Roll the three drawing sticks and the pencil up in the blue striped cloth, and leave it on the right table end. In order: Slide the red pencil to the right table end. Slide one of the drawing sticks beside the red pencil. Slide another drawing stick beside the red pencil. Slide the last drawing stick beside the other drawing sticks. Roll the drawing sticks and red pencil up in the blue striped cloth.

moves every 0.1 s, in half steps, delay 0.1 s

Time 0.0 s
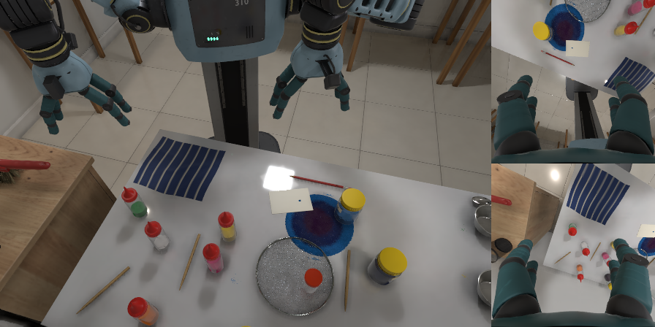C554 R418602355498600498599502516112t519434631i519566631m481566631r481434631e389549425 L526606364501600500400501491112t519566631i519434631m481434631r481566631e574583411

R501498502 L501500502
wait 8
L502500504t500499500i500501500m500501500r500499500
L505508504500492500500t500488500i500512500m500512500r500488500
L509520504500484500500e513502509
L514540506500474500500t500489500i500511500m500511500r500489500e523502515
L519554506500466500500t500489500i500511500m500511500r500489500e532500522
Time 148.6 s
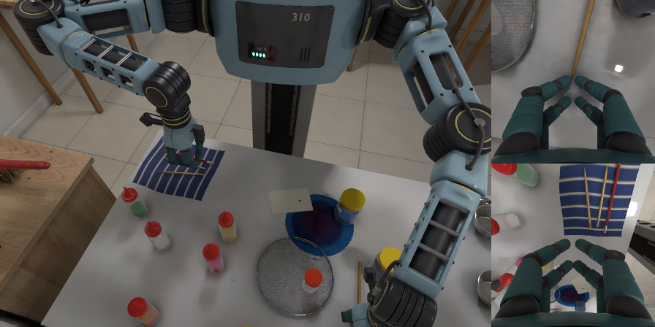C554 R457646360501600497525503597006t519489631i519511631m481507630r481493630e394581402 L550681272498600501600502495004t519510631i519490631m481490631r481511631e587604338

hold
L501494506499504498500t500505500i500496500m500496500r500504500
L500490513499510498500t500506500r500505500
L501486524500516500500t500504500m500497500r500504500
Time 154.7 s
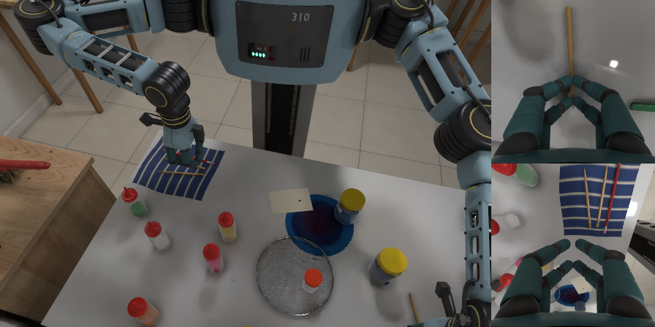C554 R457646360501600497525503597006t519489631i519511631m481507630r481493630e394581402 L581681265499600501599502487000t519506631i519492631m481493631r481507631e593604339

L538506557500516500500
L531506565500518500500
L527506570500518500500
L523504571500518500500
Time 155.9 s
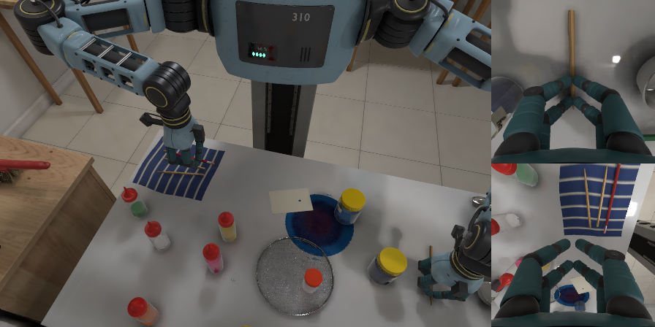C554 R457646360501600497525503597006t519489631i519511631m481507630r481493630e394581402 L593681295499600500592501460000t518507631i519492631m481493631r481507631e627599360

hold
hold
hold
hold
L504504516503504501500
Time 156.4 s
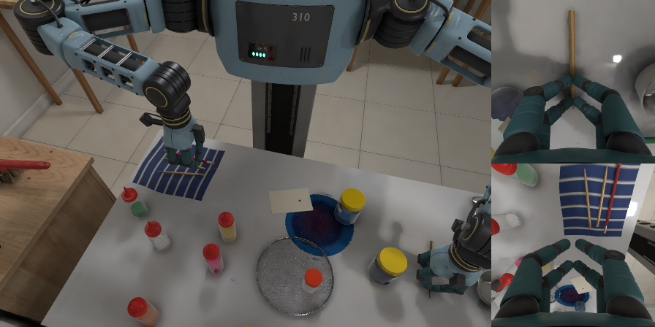C554 R457646360501600497525503597006t519489631i519511631m481507630r481493630e394581402 L593681298499600500591501458000t518507631i519492631m481493631r481507631e629598363

L507504528500510500500
L510504546500518500500
L512504559500524500500
L514506567500528500500
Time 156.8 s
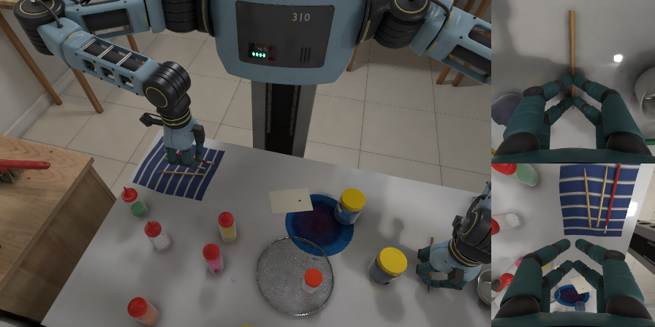C554 R457646360501600497525503597006t519489631i519511631m481507630r481493630e394581402 L594681301499600500589501454000t518507631i519492631m481493631r481507631e631597365

L515506569501528502500
L515506569503532501500
L514504567503534501500
L512504563502538499500
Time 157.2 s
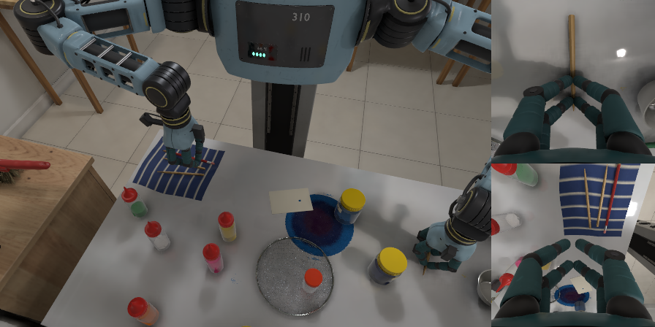C554 R457646360501600497525503597006t519489631i519511631m481507630r481493630e394581402 L596681312499600500580501440000t518507631i519492631m481493631r481508631e636594373

L511504562500540500500
L509504558500542500500
L509504556503542501500
L509504554503542501500
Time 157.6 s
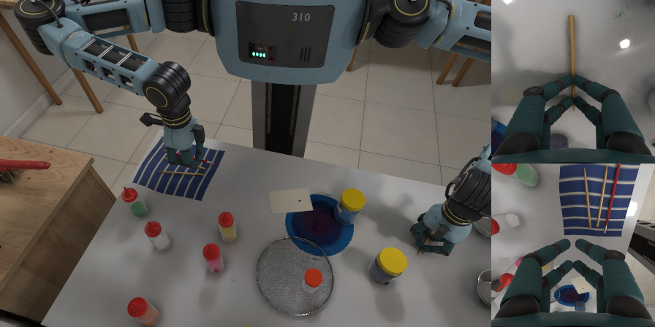C554 R457646360501600497525503597006t519489631i519511631m481507630r481493630e394581402 L598681322500600500565500424000t518507631i519492631m481493631r481508631e639591380

L509504552501542502500
L509504552500542500500
L509504552500542500500
L506502551500542500500
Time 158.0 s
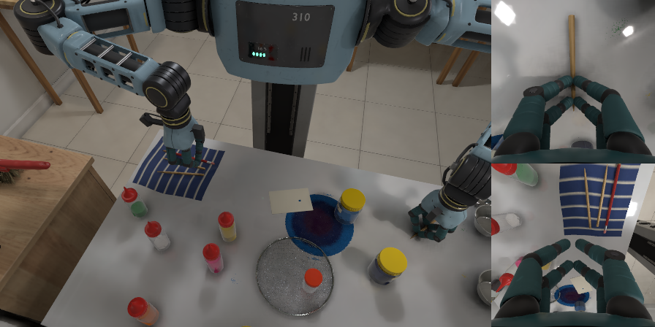C554 R457646360501600497525503597006t519489631i519511631m481507630r481493630e394581402 L600681331500600501545501411000t519507631i519492631m481493631r481508631e641589386

L503502550502542499500
L500502547502542499500
L496502545501542502500
L492504542501542502500
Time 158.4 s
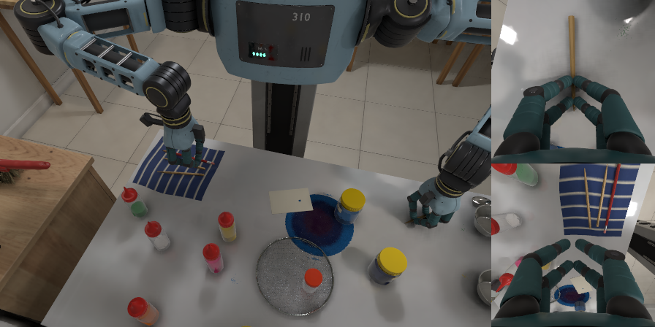C554 R458646360501600497525503597006t519489631i519511631m481507630r481493630e394581402 L601681339501600501522501402000t519507631i519492631m481493631r481508631e642586391

L491504539501542502500e503496519
Re501494497 L489502535500542500500e502498517
L487502536500542500500
L485502537500542500500
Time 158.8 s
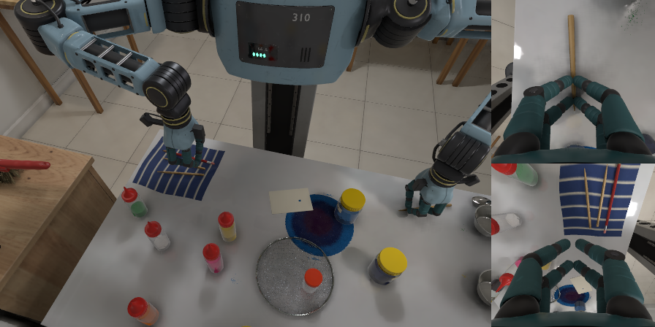C554 R458646360501600497525503597006t519489631i519511631m481507630r481493630e394581402 L600681346500600501498501400000t519507631i519492631m481493631r481508631e643584395

L484504535500542500500
L485504532501536502500
L489504526503528501500
L493504517503518501500
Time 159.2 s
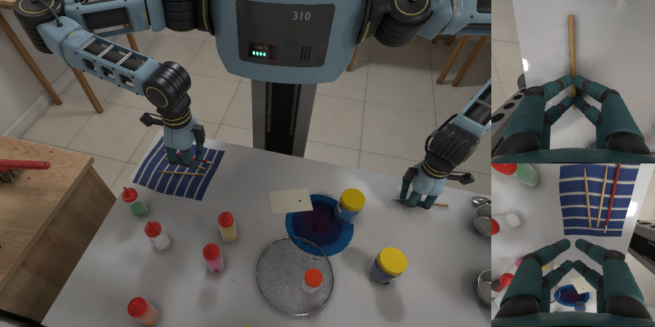C554 R458646360501600497525503597006t519489631i519511631m481507630r481493630e394581401 L598681352501600501475501403000t519507631i519492631m481493631r481508631e643583397

L497504511
L498504505500504500500
hold
hold
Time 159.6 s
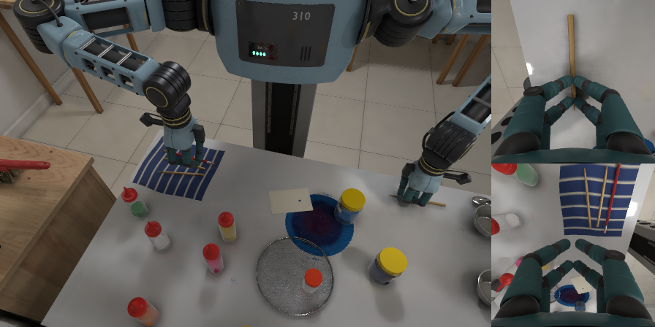C554 R458646360501600497525503597006t519489631i519511631m481507630r481493630e394581401 L597681354501600501468501405000t519507631i519492631m481493631r481508631e643583397

hold
hold
L501504502 B499499500
L503504501
L504504500 B498498499
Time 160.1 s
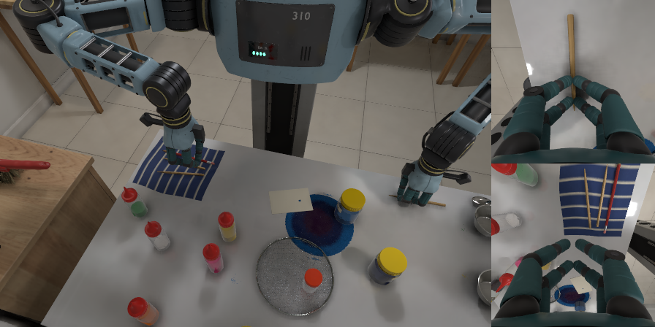C554 R457646360501600497525503597006t519489631i519511631m481507630r481493630e394581402 L597681354501600501468501405000t519507631i519492631m481493631r481508631e643583397

L508504498 B497497498
L509504495500498500500 B496496498
L511504495 B496495499
L512504492 B495494498
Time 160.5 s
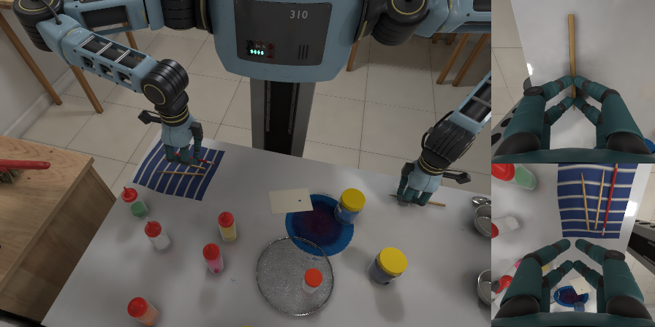C554 R456646363501600497526503597006t519489631i519511631m481507630r481493630e392581404 L597681354501600501468501405000t519507631i519492631m481493631r481508631e641582399

L515504490 B495494498
L517504489 B494493498
L520504486500498500500 B493492497
L521504485 B493492497
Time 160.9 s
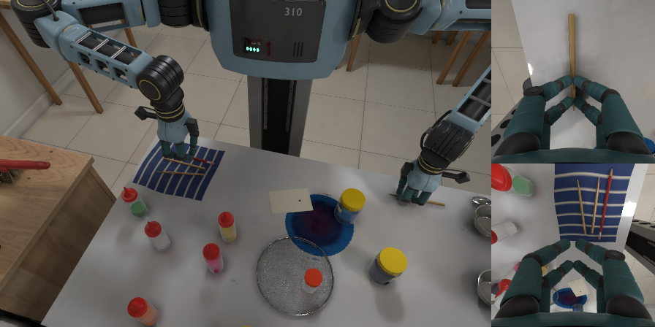C554 R453646366501600497526503596006t519489631i519511631m481507630r481493630e391581407 L597681354501600501467501405000t519507631i519492631m481493631r481508631e640582401

L521504485 B492492497
L524504481501498502500 B492491496
L525504483 B491490496
L526504480 B491490496
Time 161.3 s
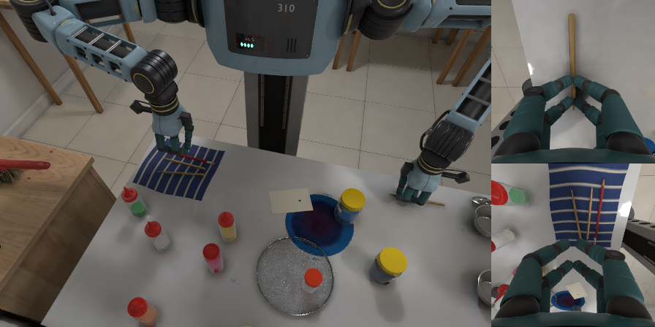C554 R449646371501600497527503596006t519489631i519511631m481507630r481493630e387581412 L597681354501600501468501405000t519507631i519492631m481493631r481508631e636582403

L528504479500498500500 B490489496
L528504476 B490489496
L528504476500498500500 B490488496
L530504476500498500500 B490488496
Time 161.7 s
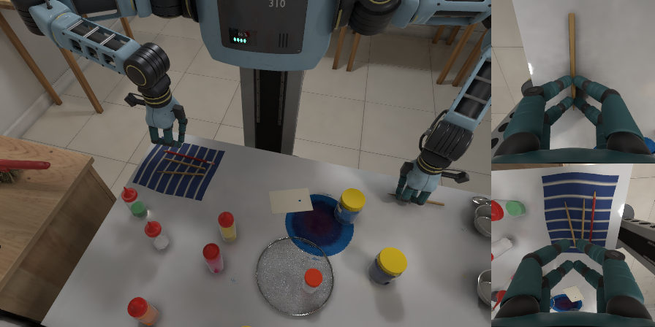C554 R445646377501600497529503596006t519489631i519511631m481507630r481493630e383581419 L597681355501600501467502405000t519507631i519492631m481493631r481508631e632583406

L530504476 B489488496
L532504475498498501500 B489488495
L533504476498498501500 B489488495
L532504475 B489488496
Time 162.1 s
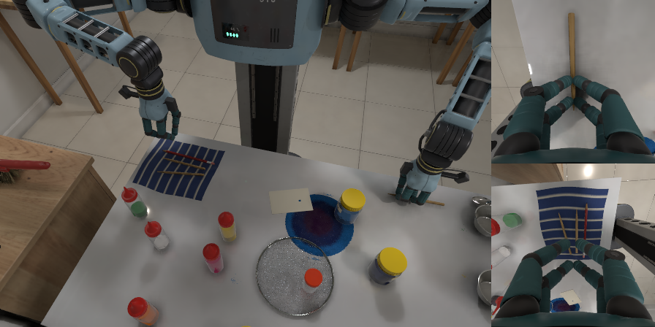C554 R439646384501600497530503595006t519489631i519511631m481507630r481493630e379581427 L597681355501600501467501406000t519507631i519492631m481493631r481508631e627583409

L532504475500496500500 B488487496
L534504474 B488487495
L533504476 B489487495
L534504474500498500500 B489488495
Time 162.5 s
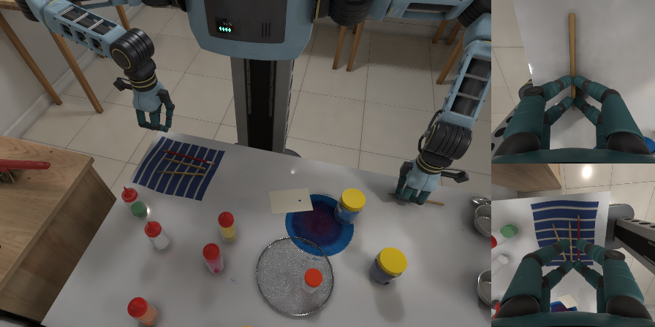C554 R434646391501600497531503595006t519489631i519511631m481507630r481493630e374581435 L596681355501600501468501405000t519507631i519492631m481493631r481508631e622584413

L532504475500498500500 B489488496
L532504475 B489488496
L533504476500498500500 B489488496
L533504476 B490488495
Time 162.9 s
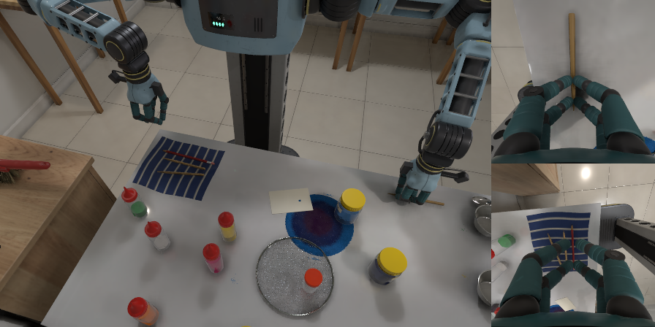C554 R429646398501600497533503595006t519489631i519511631m481507630r481493630e370581442 L596681355501600501467501405000t519507631i519492631m481493631r481508631e617585415

L531504477500498500500 B490489496
L528504476500498500500 B490489496
L529504478 B491489496
L528504479500498500500 B491490496
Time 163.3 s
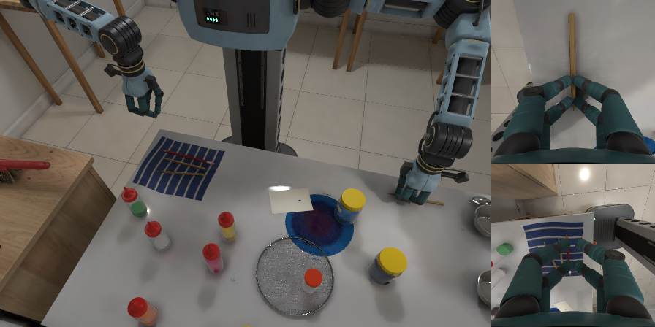C554 R425646404501600497534503594006t519489631i519511631m481507630r481493630e366581450 L596681355501600502467502405000t519507631i519492631m481493631r481508631e612586417

L526504480500498500500 B491491497
L526504480 B492491497
L525504483498498501500 B493491497
L523504484 B493492497
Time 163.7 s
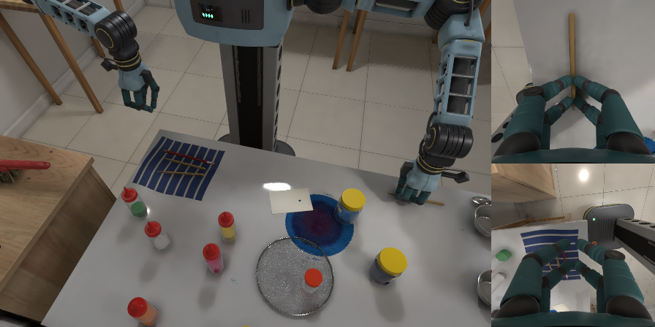C554 R421646410501600497535503594006t519489631i519511631m481507630r481493630e363581456 L597681355501600502467502405000t519507631i519492631m481493631r481508631e608587418

L520504486 B493493497
L518504486500498500500 B494494497
L516504487 B495494498
L514504488 B496495498
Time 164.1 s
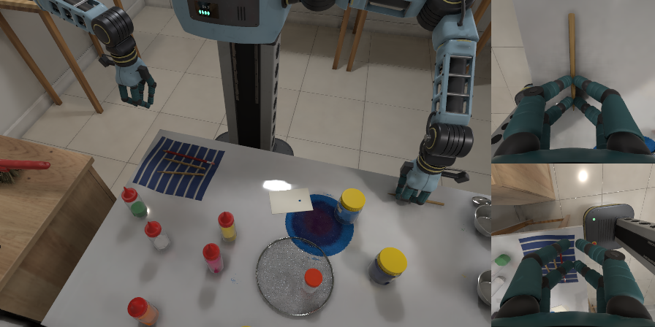C554 R418646414501600497536503593006t519489631i519511631m481507630r481493630e360581461 L597681355500600501468501405000t519507631i519492631m481493631r481508631e604588419

L513504491 B496496498
L512504492 B497497499
L510504493 B498497499
L509504495t500499500m500502499r500498499 B498498499
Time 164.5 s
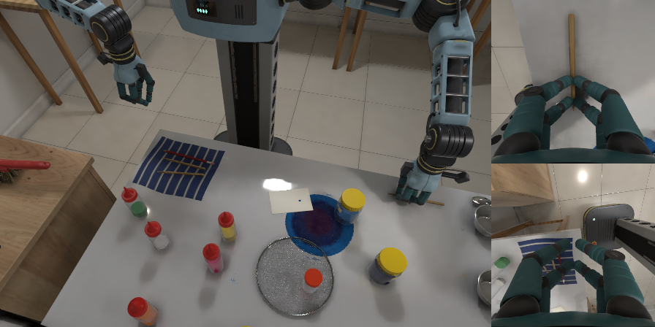C554 R417646416501600497536503593006t519489631i519511631m481507630r481493630e359581464 L597681355501600501468502405000t519507631i519491631m481493631r481508631e602588419

hold
L504504498
hold
hold
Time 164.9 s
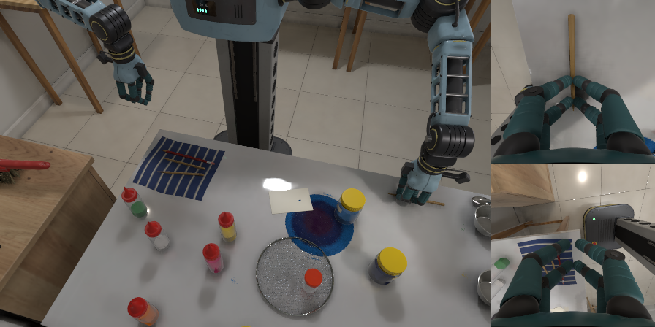C554 R417646417501600497536503593006t519489631i519511631m481507630r481493630e358581465 L597681354501600501467502405000t519507631i519491631m481493630r481507631e601589420

hold
L489500505
L477500512
L457500517500502500500
